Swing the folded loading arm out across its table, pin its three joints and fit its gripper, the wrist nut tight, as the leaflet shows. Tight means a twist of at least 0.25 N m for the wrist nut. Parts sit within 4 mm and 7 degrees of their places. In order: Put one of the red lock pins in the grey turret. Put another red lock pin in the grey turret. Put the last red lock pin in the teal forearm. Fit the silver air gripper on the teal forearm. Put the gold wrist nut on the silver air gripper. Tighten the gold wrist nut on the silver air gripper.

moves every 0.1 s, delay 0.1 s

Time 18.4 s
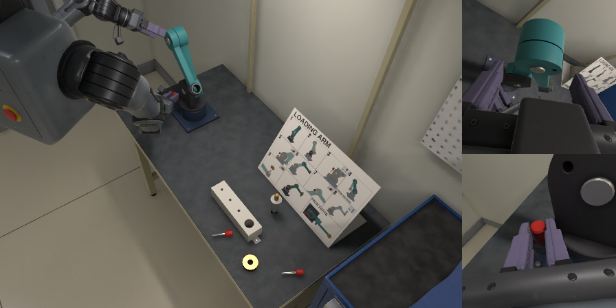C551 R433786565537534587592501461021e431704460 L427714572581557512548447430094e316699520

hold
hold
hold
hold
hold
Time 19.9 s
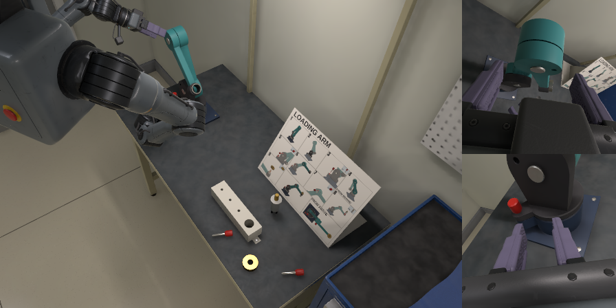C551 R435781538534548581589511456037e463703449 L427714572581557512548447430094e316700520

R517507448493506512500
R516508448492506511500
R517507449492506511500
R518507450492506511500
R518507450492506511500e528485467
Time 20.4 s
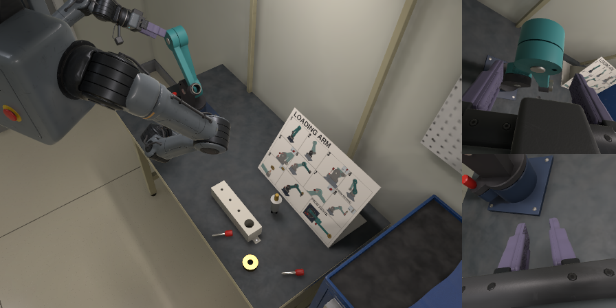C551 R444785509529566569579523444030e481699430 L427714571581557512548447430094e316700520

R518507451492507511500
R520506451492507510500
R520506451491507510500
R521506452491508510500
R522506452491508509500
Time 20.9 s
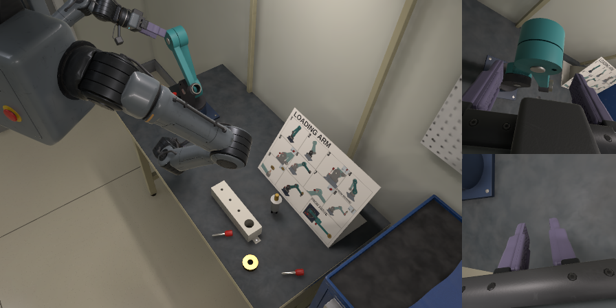C551 R454788482523581554566528430030e494690411 L427714571581557512548447430094e316700520

R523506452491508509500
R524506453491508509500
R524506454491508508500
R525505455491509508500
R525505455490509508500
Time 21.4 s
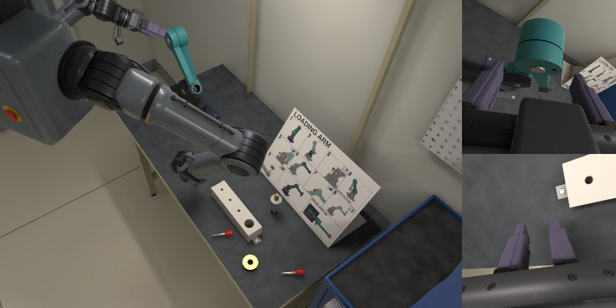C551 R466791455516592537549525416030e502676395 L427714571581557512548447430094e316700520

R526505454490509507500
R527505455490509507500
R527505456490509507500
R528505456490509506500
R527505457490509505500
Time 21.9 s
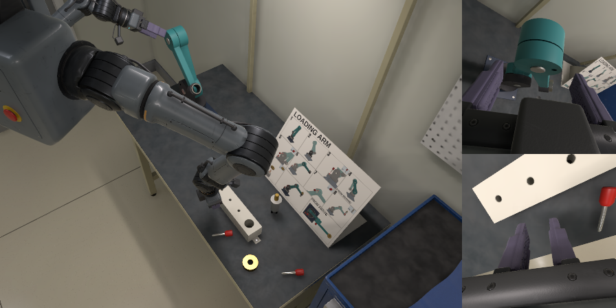C551 R480794430507598517530514406030e506663387 L427714571581557512548447430094e316700520

R526506459490509505500
R523510465491508504500
R518513473493506503500
R510516484495504502500e500507508
R505516492
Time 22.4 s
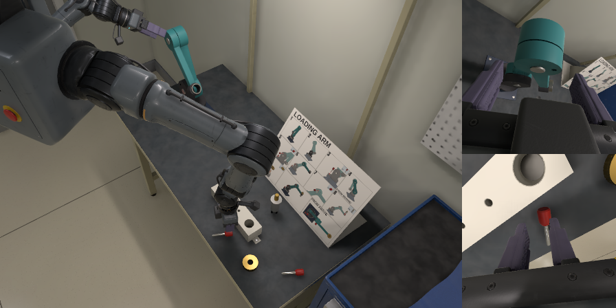C551 R492799411501600501515501401030e506659384 L427714571581557512548447430094e316700520

R503510498
hold
hold
hold
hold
hold
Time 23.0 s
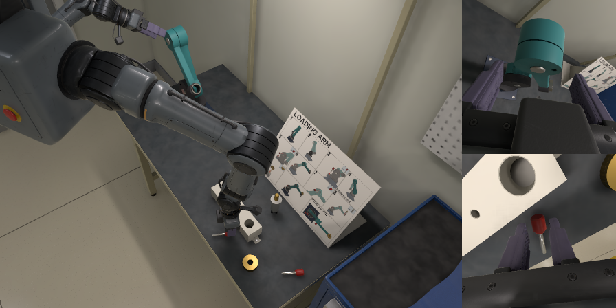C551 R493803410500600500515500401030e506662387 L427714571581557512548447430094e316700520

R500504500 L507505501
R499509501500501500500 L514510503
R499511501 L519513504
R500512501 L521515504
R500512501 L519514503
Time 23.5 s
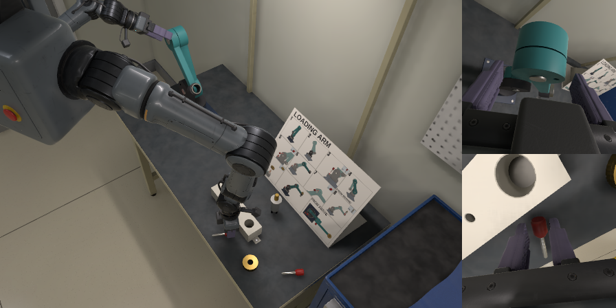C551 R493807410500600500514500401030e505664388 L434719573581557512548447430094e320700520

R500512501 L515510503
R500510500 L511507502
R499508500 L507505501
L504503500
hold
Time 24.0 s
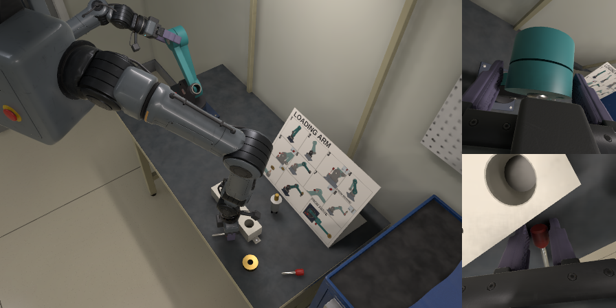C551 R493812410500600500514500401030e503670390 L440723574581557512548447430094e326699520

hold
R500500500500500500471 L499500501500500500460
L499500501500500500460
L500500500500500500460
hold
hold
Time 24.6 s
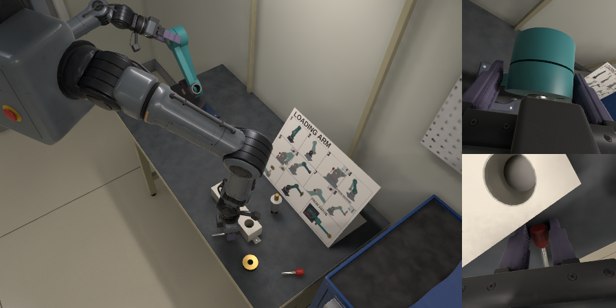C551 R493812410500600500514500401030e503670390 L440724574581557512548447430094e326699520

L499500501500500500460
R500499500 L499500501500500500490
R500494500 L499500501500500500490
R500487501 L500500500501500501490
R497481502500502500500 L504498495504500503500
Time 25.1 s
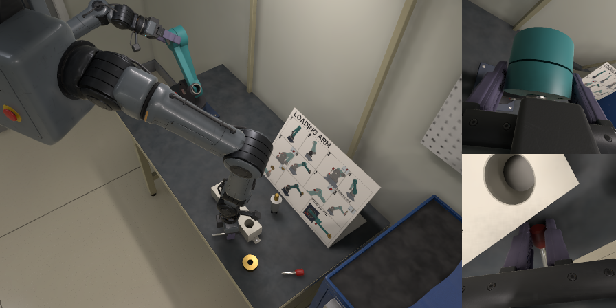C551 R493811410500600500514500401021e504669390 L441723574582557512547447430084e326699520

R494478503500505501500 L508496488508500505500
R490477505500508501500 L514493480511500508500
R486476507500511501500 L518493474513500510500
R483478511501514501500 L520494471514501510500
R482481514501515501500 L521496470514501509500
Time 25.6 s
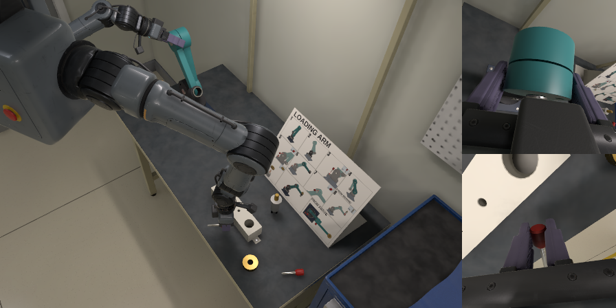C551 R488799413499600500502500400021e506660386 L445722568575562522553462424084e327700519

R483484516501516501500 L521498469514502509500
R485486518501517501500 L522500469513502509500
R487488519500517501500 L522502469512502508500
R488489520500516501500 L522504469511503508500
R488490520501516501500 L522507469511503508500
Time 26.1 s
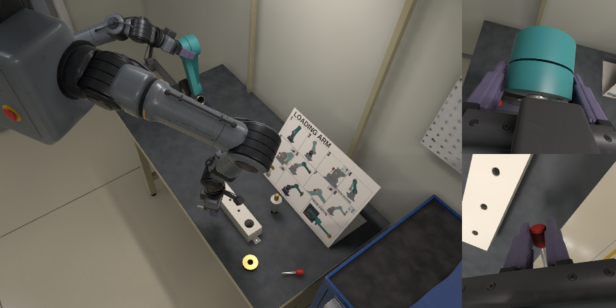C551 R479790423498600503471502404021e507658385 L454721554562567541558496419084e333699519

R490491520501517501500 L522509468511503508500
R491492520500517502500 L522512469511503508500
R491492521500516502500 L521513471510503508500
R491492520500516502500 L519514473509503507500
R492493519500515501500 L517514476507503506500
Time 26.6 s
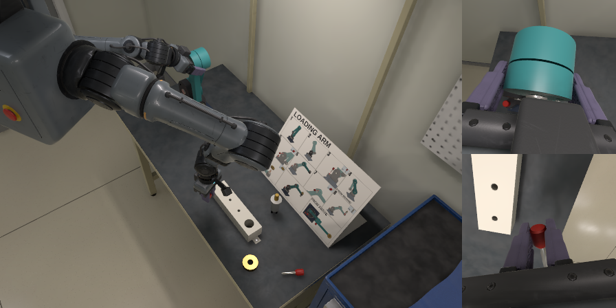C551 R473786435497600505443502418021e507660389 L463726541549564559556529422084e347689525

R494495516500512501500 L514512480505503505500
R495496512500509501500 L511510485503503503500
R498497507501506501500 L508505491499503500500
L505501497495503497500
R501500499500500500500
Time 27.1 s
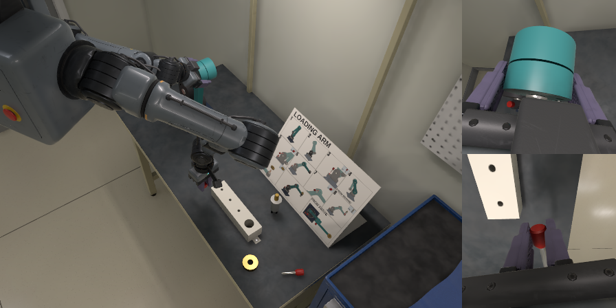C551 R470783443495600506427501432021e507663392 L467731535543559568552544427084e358684523

L504499498
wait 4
R502499500
hold
hold
hold
L504499498497501498510
hold
hold
hold
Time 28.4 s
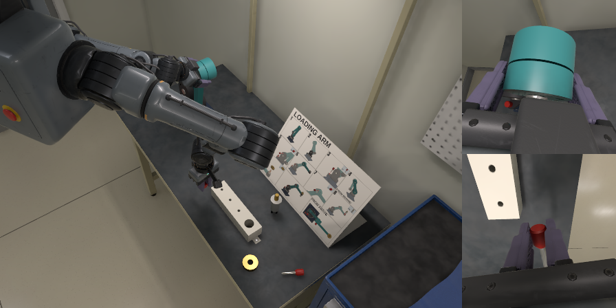C551 R470783443495600506427501432021e507663392 L467731535545561566552542426084e357684523

hold
L501500499
R494499504500503500500 L496497496
R485498510500507501500 L493491490
R477497517500511501500e498513515 L488486485
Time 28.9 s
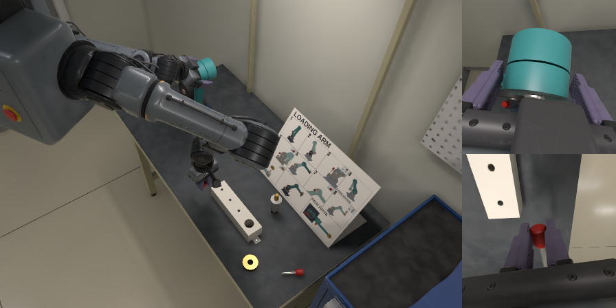C551 R468783444496600506425501434021e507664392 L467729533546561564552539424094e356685523

R473496523500515501500 L484483481
R472496530500517502500 L478484483
R474496534500518503500 L472488489499500499500
R477495537500518502500 L466495501499500498500
R479495539500518502500 L462502513499500497500
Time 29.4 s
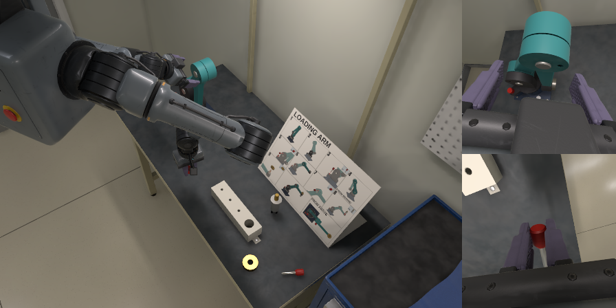C551 R455781459494599508408498460021e504673402 L455722525548562563552538423094e348687526

R481495540500519503500 L461506522499500497500
R483495540500519503500 L462507528499501497500
R484495540500518502500 L464507531498501497500e453486516
R484495541500518502500e486514533 L464506533498500496500e454486512
R485495542500519503500e485512533 L464503533498500496500e452489506
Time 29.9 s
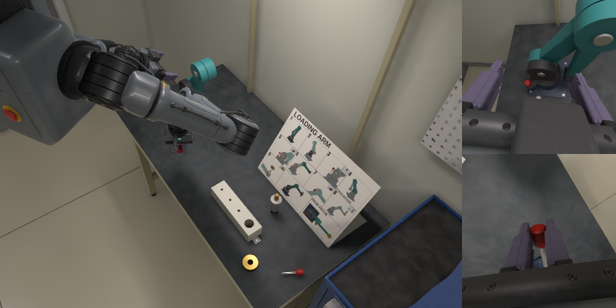C551 R445778482493599511400493494021e498684418 L435725540552560561554533422094e324682536

R486495542499519503500 L464503531497501497500e452491501
R486495542499518503500 L464501530497501497500
R486495543500518503500 L462498530497500496500
R486495543500518503500 L461497527496500497500
R486495542500518503500 L461496523496501497500e457482493
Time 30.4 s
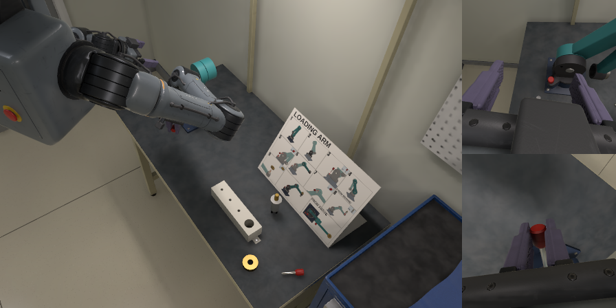C551 R438775505491599513405488529021e488691436 L414725557556560557555524420094e298676537

R487495543500518503500 L465494520496501497500e463479494
R487495544500519503500 L471494515497500498500
R487495543499519503500 L481496509498500499500
R488495543499518503500 L492499503499500499500
R488495542500517504500
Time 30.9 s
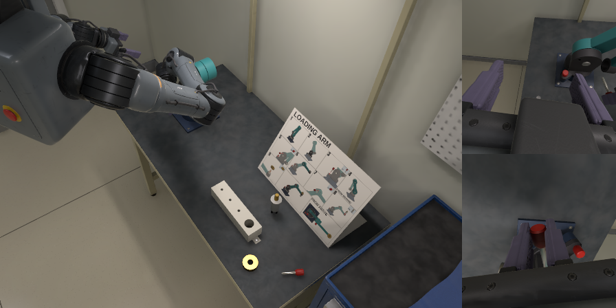C551 R431773529490598514422483560021e475692453 L399722565559561553555518419094e280667534

R488494541500517504500
R489495537500516503500
R491496531500513502500
R494498520500509501500
R498499508 L500500500
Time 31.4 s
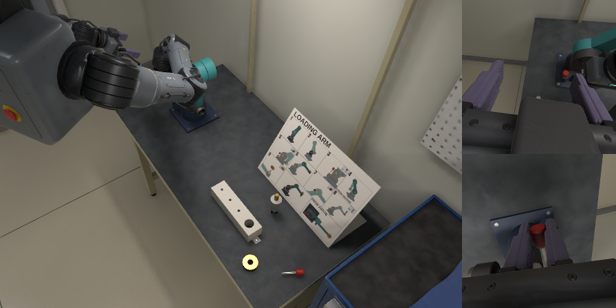C551 R425770549488598517444479580021e461689468 L399723565559561553555518419094e279667534

R500500501
hold
hold
R502500503
R505500505
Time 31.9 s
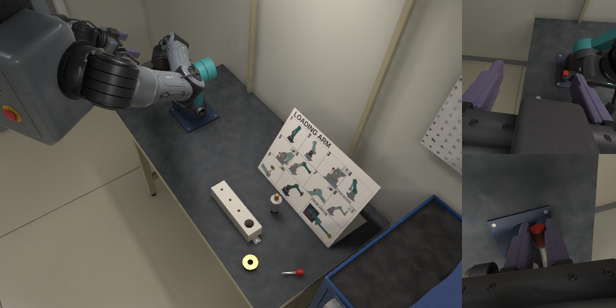C551 R425770550489598517445479581021e460689470 L399722565559561553555518419094e279667534

R507499507
R508500507
R509500507
R510500506
R512500508
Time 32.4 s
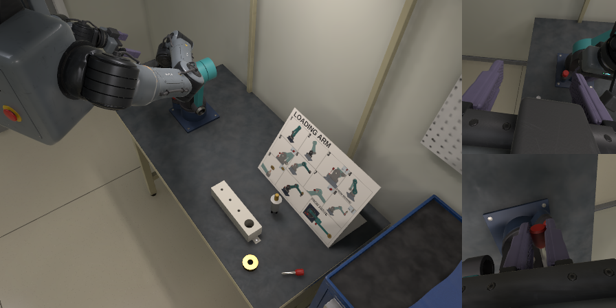C551 R429770554489598517445479581021e459686472 L399722565559561553555518419094e279667534

R513500510
R513499510
R512499508
R510500507
R507500505
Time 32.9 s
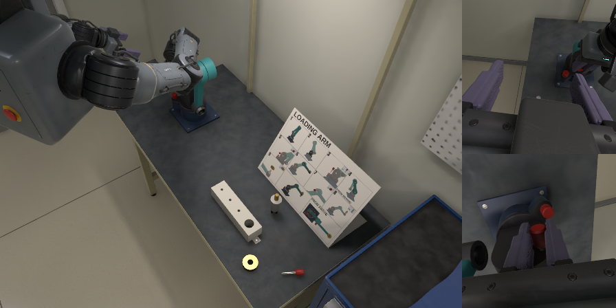C551 R436770558489598517445479581021e458683475 L399722565559561553555518419094e279667534

hold
hold
hold
R502500501500500500516
hold
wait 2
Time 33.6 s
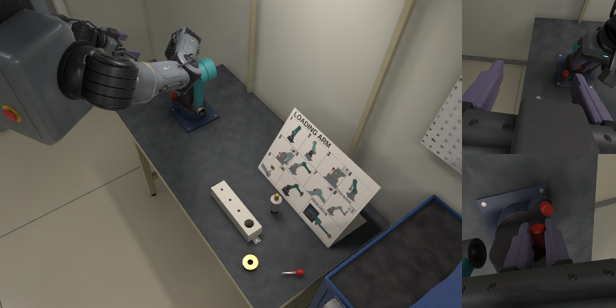C551 R437770559488598517445479581021e458682477 L399723565559561553555518419094e279667534

hold
R501500501
hold
R502500500
R500496498
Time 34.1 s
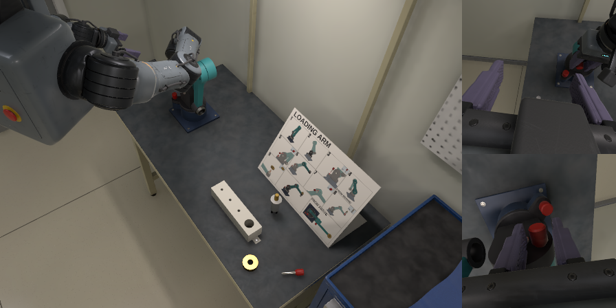C551 R437770559488598517445479581037e457681477 L399723565559561553555518419094e279667534

R497489493e511502494
R492486486500501500500e516506488
R487488478500502500500e516511483
R484494469499503501500
R483503463498504501500
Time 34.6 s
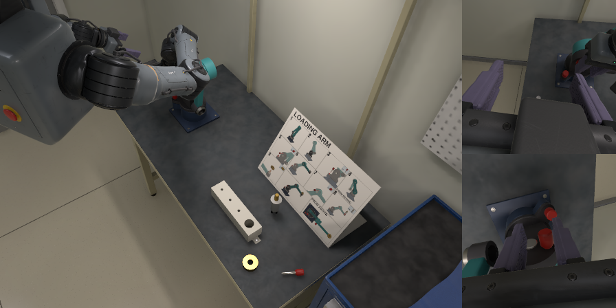C551 R433765552489598517447479582037e463684472 L399722565559561553555518419094e279667534

R486511458498506501500
R490516455498507501500
R499519453498507501500 L503502498
R508520454498508501500 L508505495
R516521455498509501500 L512507493499500500500
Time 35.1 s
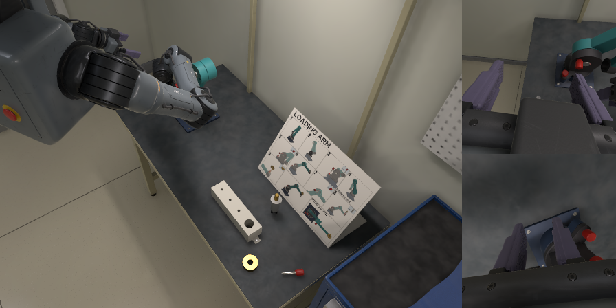C551 R428772528489598516457481588037e469696454 L400723565559561553555518419094e280667534

R522520456498509500500e521507460 L514508492
R526519458498508500500 L515509491
R529517459498508500500e517503457 L517510490500500499500
R531515458498507500500e513503454 L518511489499500499460
R533514459498507499500 L519512488
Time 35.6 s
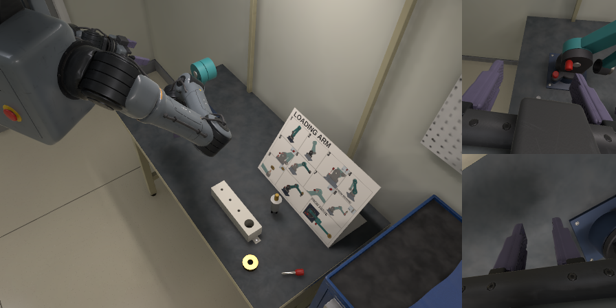C551 R441782504491599514473484595037e479700431 L408728560560561552555516418094e287673534

R535513460499507499500 L520513487
R535510460499506499500 L521512487e521511501
R535509459499505499500 L521513487500500499500e522510501
R536507460499505498500 L521512488e522511500
R536506460499506498500 L520513487e522511499
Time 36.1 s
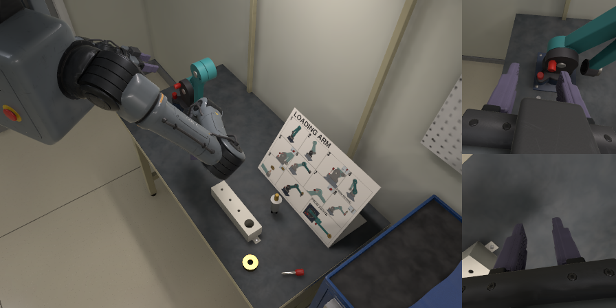C551 R460788481495599512483487598037e488695408 L419735553560561552556515418054e298680535

R536505460499505498500 L520513487
R536503460499504498500 L521512488
R536501460499504498500 L521512487
R536500460499504498500 L520513487
R535500461499503498500 L520513487e524507497
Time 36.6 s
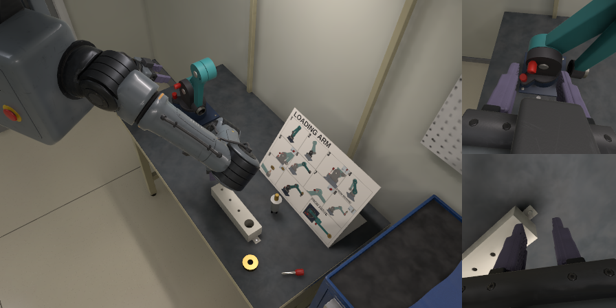C551 R479790459500599510492490599037e496682390 L431742545560561552556515418054e310686533

R535499461499503498500 L520513487500500501500e525506496
R536497461499503498500 L521512488e525507495
R536496460499502498500 L520513487
R535496460499502497500 L519512488
R534495460499502497500 L519512488501500500500
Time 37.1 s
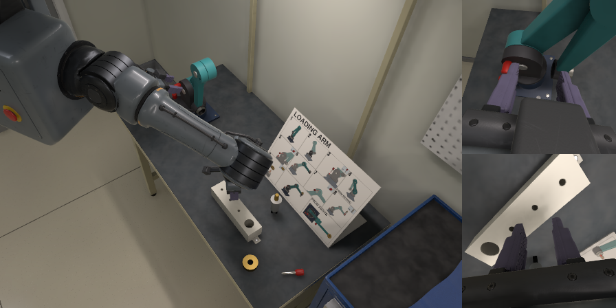C551 R498788437504600508496492600037e502665380 L442749538560561552556515418054e324690530

R534494460499502498500 L519512488
R535493460499501498500 L518511489
R535493460499501497500 L515509491
R534493460499501497500 L513508492501500501500
R534494460499500497500 L511508493
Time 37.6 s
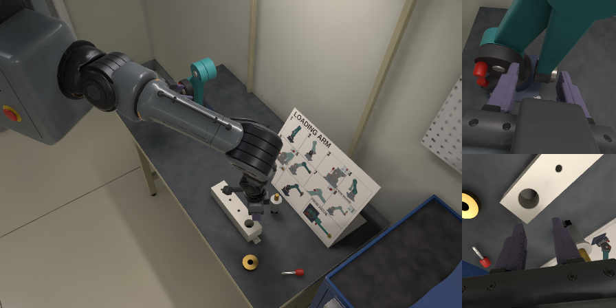C551 R517785414509599506499494600037e505649377 L451755532559561553556516418054e335693525

R535494459499500497500 L509506494
R535495459499500498500
R534499460498500498500
R533504461498499497500
R531511463498499498500
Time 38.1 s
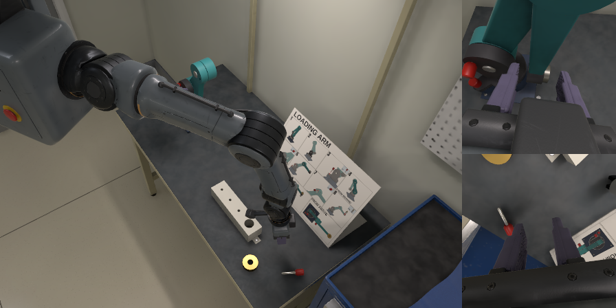C551 R536783392514599503498497600037e507641377 L454757530559561553555517419054e339694522

R529519466498499498500
R526527471499499498500
R521532477499499498500
R515532485
R509527493
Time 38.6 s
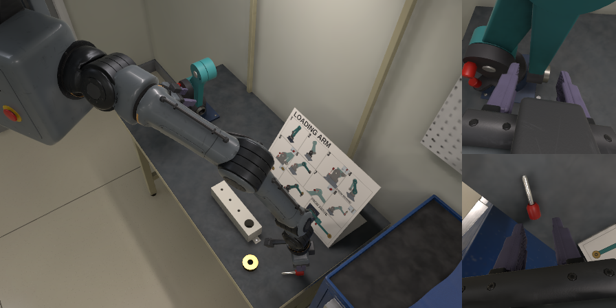C551 R550796375517599501496499600037e502658374 L454757530559561553555517419054e339694522

R505518498499500499500
hold
R500501500
hold
R500500500
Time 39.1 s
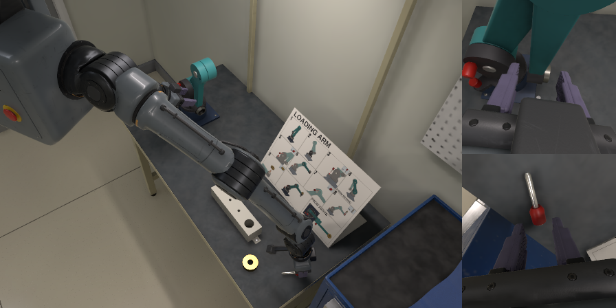C551 R552802374517598501496500600037e498669376 L454757530559561553555517419054e339694522

hold
hold
R499500500
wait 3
R501505500500499500500 L505505504e505498500
R501510500 L510510509
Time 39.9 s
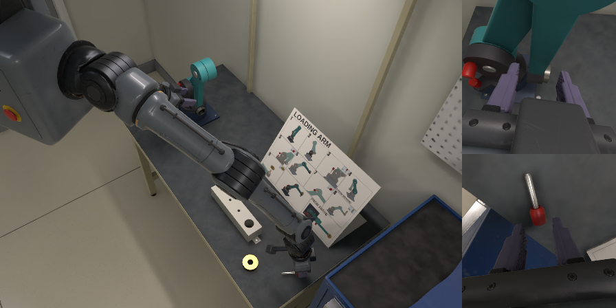C551 R551802374518598501496500600037e498669376 L454757530559561553555517419054e339694522

R501512500500499500500 L513513513
R502512500500499500500 L514515514
R502512500 L514514512
R502512500 L512512510
R502510500 L508509508
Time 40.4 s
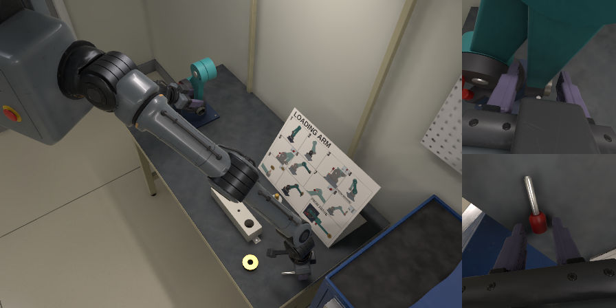C551 R552808374517598501494500600037e495678380 L461764536559561553555517419054e347695518

R501508501 L504505505
L502502502
L501501500
hold
R501500499500500500463 L500500500499500499460
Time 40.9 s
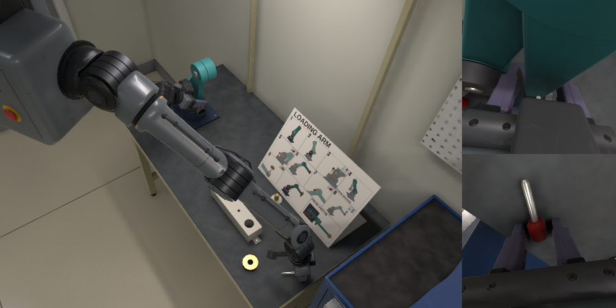C551 R553812374517598501494500600037e492684384 L464767539559561553555517419054e350695516

R500500500 L500500500499500500460
L500500501500500500460
hold
L500500500500500500460
L499500500500500500462
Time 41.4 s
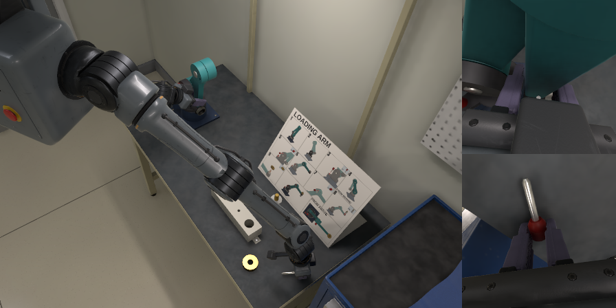C551 R553812374517598501494500600021e492684384 L464767539559561553555516418038e350696516

R500499500 L500500499
R500494500 L504501495497500498500
R500487500500499500500 L508502488492500495500
R499483503501497500500 L515503480488501491500
R497481507501495501500 L520503473485501489500e503506490
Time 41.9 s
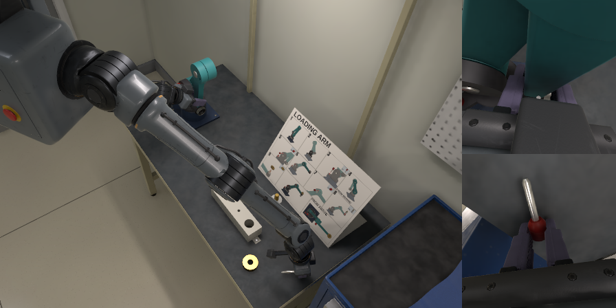C551 R552809375517598501494500600021e494680381 L465767538561561550556512418038e349696515

R492484514502492502500e512473493 L522502471484501489500
R489488521503489503500 L523500470484501489500
R484491525503486503500 L524498469484501489500
R483492527504484503500 L525496468485501489500
R483491528504483502500 L525493469485502489500
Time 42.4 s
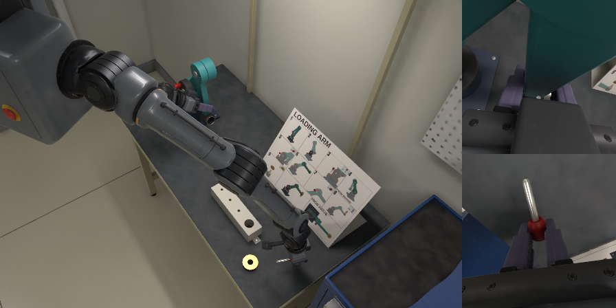C551 R546802384513599508476496597021e500666377 L473767526573560533556477420038e349700510

R483490528504483502500 L524491469484502489500
R483489528504483502500 L524488470484502489500
R483488528505483502500 L523486471485502489500e507502491
R483486526505483501500 L523483471485502489500e506502492
R483485525505483501500 L522480472484502489500e506503491
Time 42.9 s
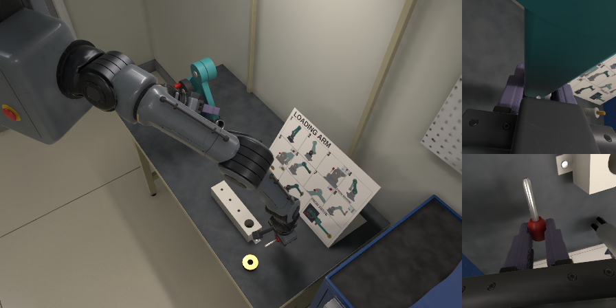C551 R535797401505598519447486584021e503659376 L480761515584552517548445431038e349703505

R483484525505484500500 L522478473484501488500e505503491
R482483525505484500500 L521476475485501488500e505503491
R482482524505483500500 L519474477485502488500
R483481524505483499500 L518472478485502488500
R482481524505484499500 L517470480485501488500
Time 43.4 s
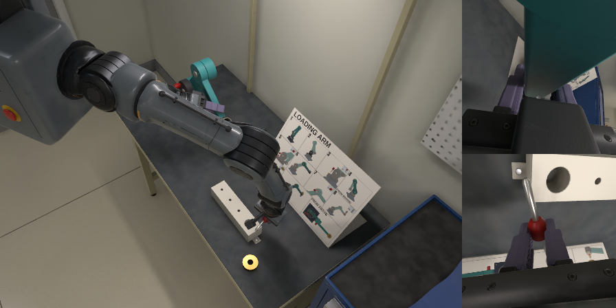C551 R524789416497596529424480561021e505651377 L486752506593537504534419452038e349705501

R481480523505484499500 L516469482485501488500
R482479521506484499500 L514467484485501488500
R482479521506484498500 L513466485485501488500
R482480520505484498500 L511466488485501488500
R483480519505485498500 L510466490486501489500
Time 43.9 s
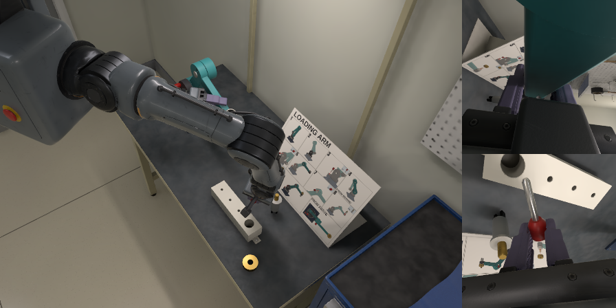C551 R513778430490593536408477533021e507643377 L490739501598518496516404478038e348708497

R486482515505488499500 L509468492488501490500e503500495
R489487511504491499500 L508470493489501490500e503500496
R495493506502494499500 L507473494491501492500e503500496
L506477495494501494500
L506483495497500496500
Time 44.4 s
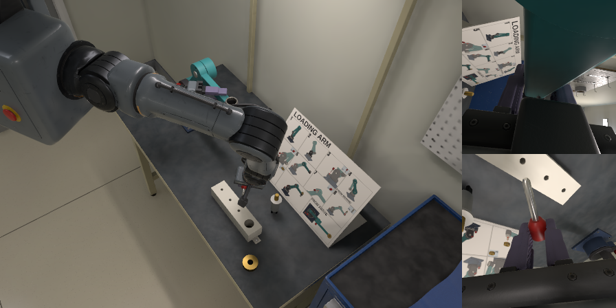C551 R505771437485590540403479511021e507638378 L491728500600501493501400501038e348709494

hold
R502499499 L508492493501501499500
L508498493503501500500
L508499494503501500500
hold
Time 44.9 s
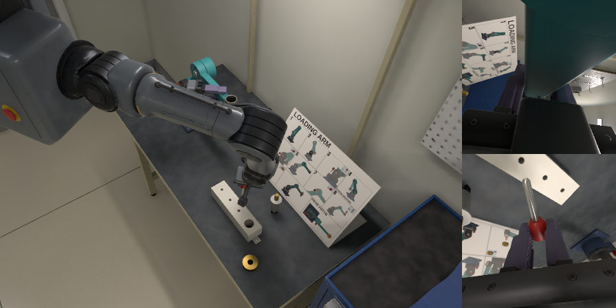C551 R505771438485590540403478511021e507638378 L491727500600500494500400502038e348709493

L507496495
hold
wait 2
R504498499
R505498499
hold
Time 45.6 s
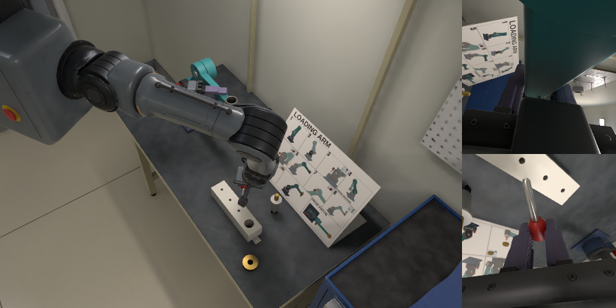C551 R505771437485590540403478511021e507638378 L491728500600501494501400501038e348709493

hold
R501498500 L507496495501501499518
R495498505502496499500
R489498511504492498500
R482497518505489498500
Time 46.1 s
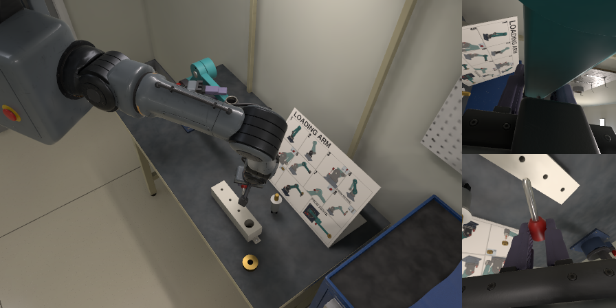C551 R504770438484590541403479508021e507638378 L491728500600501494501400501038e348709493

R478495522506486498500
R474495524507485497500
R470495525508484497500
R471493525508484496500
R474492525508485496500 L499500500
